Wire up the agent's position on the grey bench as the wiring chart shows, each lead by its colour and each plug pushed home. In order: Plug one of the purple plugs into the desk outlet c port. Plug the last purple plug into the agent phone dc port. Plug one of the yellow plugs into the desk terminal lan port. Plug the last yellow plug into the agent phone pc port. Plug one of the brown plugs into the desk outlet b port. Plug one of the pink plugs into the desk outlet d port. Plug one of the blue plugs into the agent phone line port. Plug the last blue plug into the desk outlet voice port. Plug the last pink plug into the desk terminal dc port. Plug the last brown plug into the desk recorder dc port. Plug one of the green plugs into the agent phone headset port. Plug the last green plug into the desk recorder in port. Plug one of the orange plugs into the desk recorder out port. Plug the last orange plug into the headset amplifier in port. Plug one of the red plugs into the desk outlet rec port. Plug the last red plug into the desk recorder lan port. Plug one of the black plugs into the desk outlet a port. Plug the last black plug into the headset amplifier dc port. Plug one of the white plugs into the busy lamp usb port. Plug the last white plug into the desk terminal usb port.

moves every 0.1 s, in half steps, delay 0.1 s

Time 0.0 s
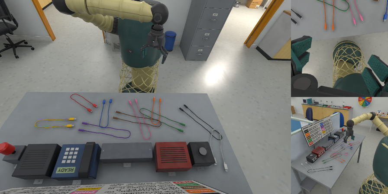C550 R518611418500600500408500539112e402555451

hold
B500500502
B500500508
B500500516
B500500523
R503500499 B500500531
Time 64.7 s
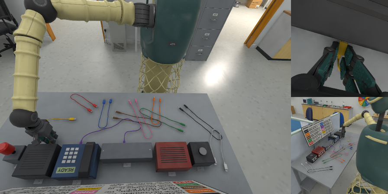C550 R379683325500600500400500497015e387555423

R501500498
R501498498
R502498497
R503498495
R502498492
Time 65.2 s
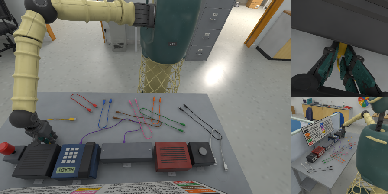C550 R379683324500600500400500498015e388556422

R502498492
R504500493
hold
hold
hold
R503500495
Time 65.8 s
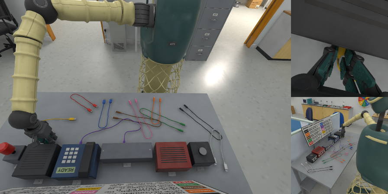C550 R379683323500600500400500498015e388556421

R504500493
R505500491
R506500490
R504500489
R505500487
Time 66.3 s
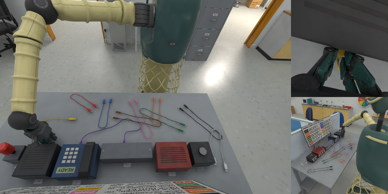C550 R379683322500600500400500498015e389556420

R504500486
R504500486
R504500486
R505500484
hold
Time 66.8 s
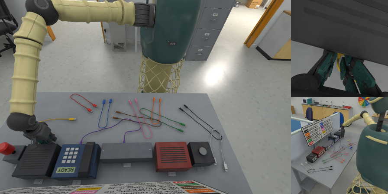C550 R379683321500600501400500498015e390557418

hold
R503500483
R504502481
R505500480
R505500480
hold
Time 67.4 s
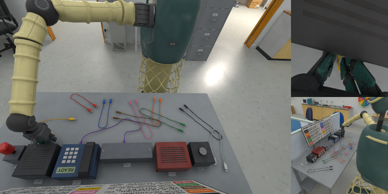C550 R379683320500600502400500498016e391557417

hold
hold
R505498491e493506508
R504498498497498498514
R504498498497498498512
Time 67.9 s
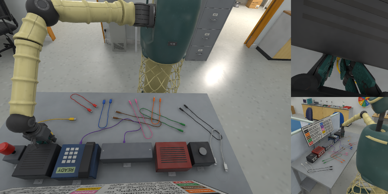C550 R379683320499600501400499498015e390557418

R503498499
hold
R497500501
R497500501500502500500
hold
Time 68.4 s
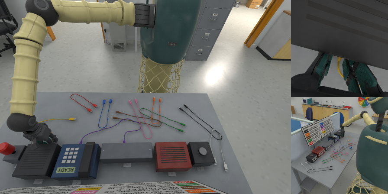C550 R379683320500600500400500497027e389557419

hold
R504496500
hold
R503498499
R502492501500498500500
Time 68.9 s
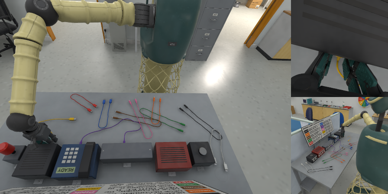C550 R379683320500600500400500498027e389557419

R503478506
R503468518500494500500
R504464533500482500500
R504470541500472500500
R506482541500466500500
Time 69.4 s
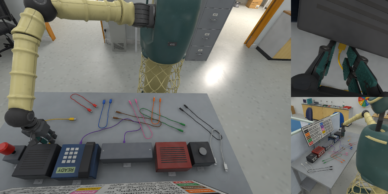C550 R379677325500600500401500488027e385553427

R505492542502464501505e475502546
R504494541502466501500
R503494543501466498500
R505492542501466498497
R507494539500466500500
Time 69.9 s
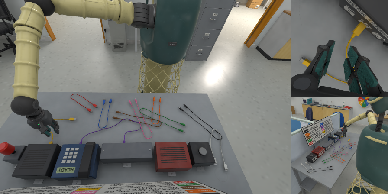C550 R380675336500600500410500457032e379553440

R509496536500466500500
R509498533502466501500
R510500531502466501500e485516533
R511502529500464500500
R512504528500466500504
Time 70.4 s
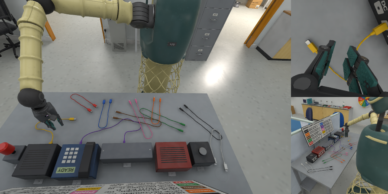C550 R382675346500600500429500430029e374556451

R511502525500466500500
R511504525502466501497
R513504526503466499500
R511502525500466500500e487522530
R511502525500466500500
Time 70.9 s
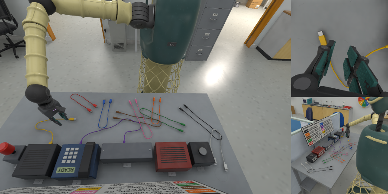C550 R384676353500600500455500411030e371560458

R511506529500466500500
R510506527500466500500
R509504524500466500500
R508506521500468500504e492526525
R508514518500472500500
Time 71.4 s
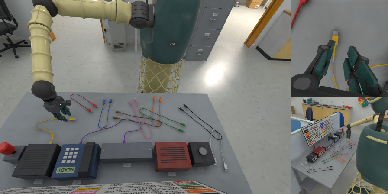C550 R387677359500600500486500401031e368566466

R505524515500480500497
R505528507
R502522504
hold
R503500502500500500500
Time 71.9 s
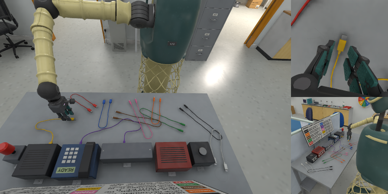C550 R387683362500600500498500400032e368567466

hold
hold
hold
hold
R498504499500498500500
R497512498
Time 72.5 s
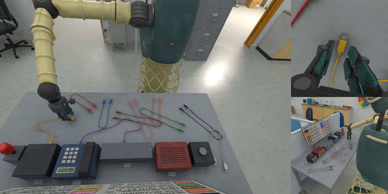C550 R387683362500600500498500400031e369567465

R496522500500498500500
R495528501500498500500
R497522501500498500500
R501514498
R501506498
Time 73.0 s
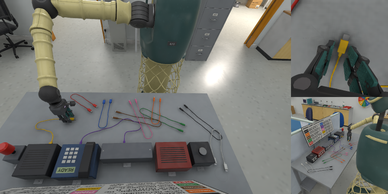C550 R386689362500600500500500400031e370565461

hold
R502500501500500500468
hold
hold
R500500500
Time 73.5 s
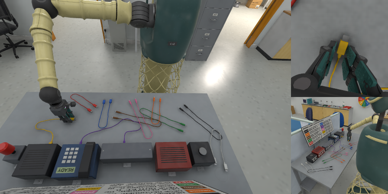C550 R386689362500600500500500400015e370565460

hold
hold
hold
R499484502e495510516
R500468500500502500500
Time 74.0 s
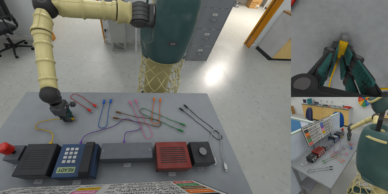C550 R386689362500600500500500400015e369566462

R507462495500510500500
R515462486500520500500
R521476480502528501500
R523486476502532501500
R525492477500532500500
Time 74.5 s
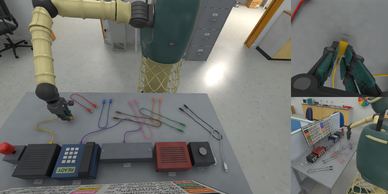C550 R388681358500600501484501401015e371562459

R527490478500532500500
R527490478499534502500e511486469
R526492476499534502500
R523496476500532500500
R524494475500532500500
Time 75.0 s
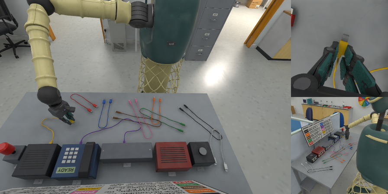C550 R394680352500600500454500411015e374556450

R520496477500532500500
R518498478500532500500
R515502479498532499500e510498476
R515504479498532499500
R513506478500532500500
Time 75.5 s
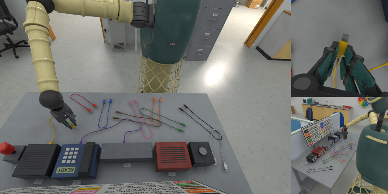C550 R400679346500600500429500429015e378553441

R512504475500532500500
R514502476500532500500e513496473
R517500480500534500500
R516502481500534500500
R514504480497532501500
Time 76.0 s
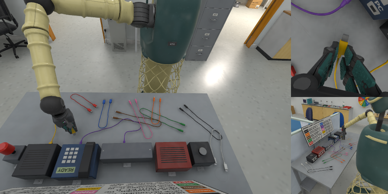C550 R403680339500600501411501455015e383550432

R513506482499532502500
R512506484500532500500
R513504482500532500500e513500478
R512504479500532500500
R512502475500528500500
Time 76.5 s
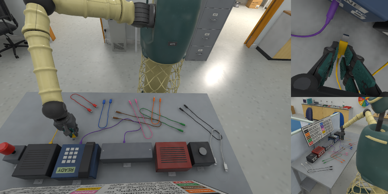C550 R407682334500600501401500484015e387550425

R511500469498520499500
R508500467498512499500
R503500471
R503500483
hold
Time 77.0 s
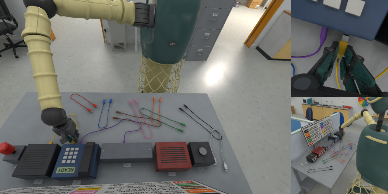C550 R408683326501600500400501497015e391550418

hold
hold
hold
hold
hold
R501498503
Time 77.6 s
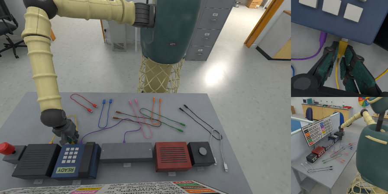C550 R408683326501600500400501497015e391550418

R499498502
hold
hold
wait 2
R503498499
R502498497
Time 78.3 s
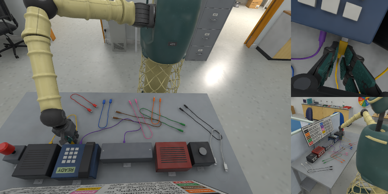C550 R408683326501600500400501497015e391550419

R503498495
R503500495
R503500495
R504500493
R505500491
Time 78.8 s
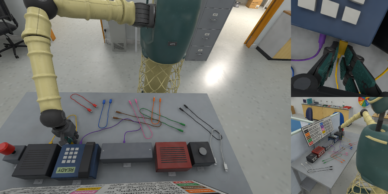C550 R408683325500600500400500498015e392550417

R504500493
hold
hold
R503500495
R505500491
R504500489
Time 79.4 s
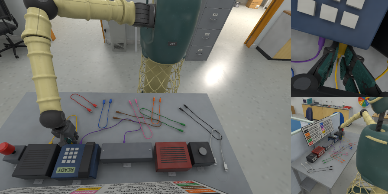C550 R408683324500600500400500498015e393550416

R504500489
R504500489500498500500
R504502489
R504500489
R504500489
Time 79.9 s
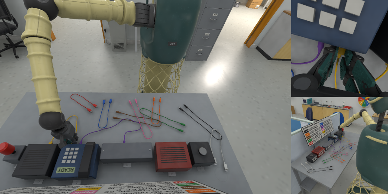C550 R408683322500600501400500498015e394550415

R504500486
hold
R505500484
hold
hold
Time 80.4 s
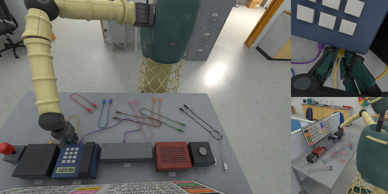C550 R408683322500600502400500497015e394551414

R504500493e494504506
R504500498496500500515
R504500500497500501512
hold
R500498504
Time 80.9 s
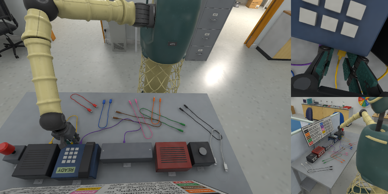C550 R409683322499600500400499497027e394550415

R497498505
hold
hold
hold
R503498499
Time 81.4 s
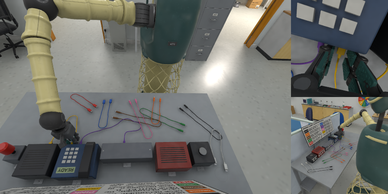C550 R408683322500600500400500497027e393550416

hold
hold
R503484506
R505470515500502500500
R517464526500512500500
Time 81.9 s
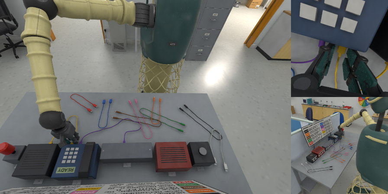C550 R409680324500600500400500498027e392548417

R533468535500524500500e491472527
R542474536500532500500
R543482537500534500500
R543486537500534500500
R546490541501536498503
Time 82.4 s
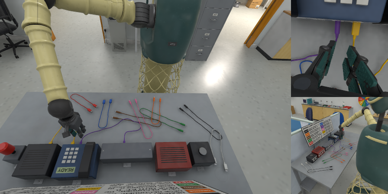C550 R419674334500600499403500526027e392539423

R547490539503536499500e506474506
R546492536503536499497
R545496533500536500500
R543498534500534500500
R543498530500534500500e517478491
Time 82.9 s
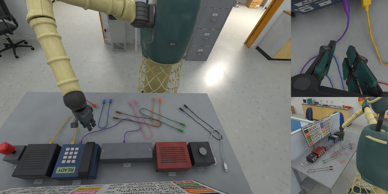C550 R431673343500600500418500557026e395531423

R544502528501536498500
R540504526501536498500
R539504525502534501500
R541504521500534500503e528478479
R541504521500534500500
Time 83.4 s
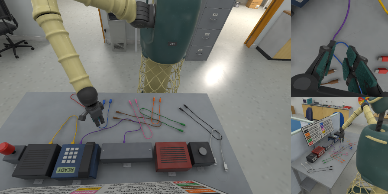C550 R442674350500600500441500581028e402525418

R541506524500536500497e529482478
R541506524500536500495
R539508525501536498500
R538504527501534498500
R538504527500534500500e539478477
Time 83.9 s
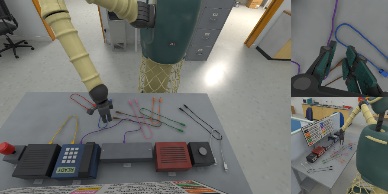C550 R452676357500600500471500596024e412519412

R540506526500536500500
R541506524500536500500
R541506521500534500500e548482470
R537512519500530500500
R528520519501524498500
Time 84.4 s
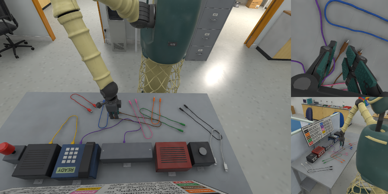C550 R463678363500600500503500600024e425513403

R516524512501514498500
R507524504
R503516499
R500504500
hold
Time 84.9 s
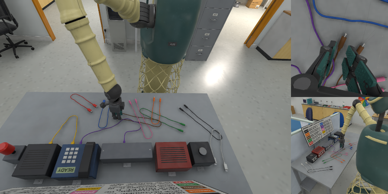C550 R465683365500600500509500600024e430515398

hold
R496504500500504500503
R488508500500508500500
R483512502500510500494
R483514502499512502500e499510495
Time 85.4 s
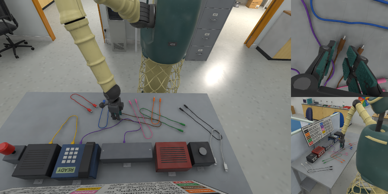C550 R462684365500600500514500599027e429516398

R490520501
R497524501500504500500
R505518499
R513510498
R514502499
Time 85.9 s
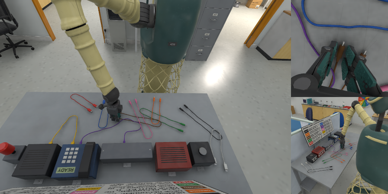C550 R462689365500600500519500598022e432519395

R514500499
hold
R503500499
R500500500500500500478
hold
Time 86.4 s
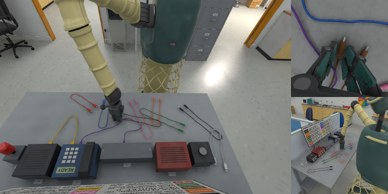C550 R464689365500600500518500598021e433519394

hold
hold
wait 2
R501486510
R501472519500498500500
R504462516500488500500
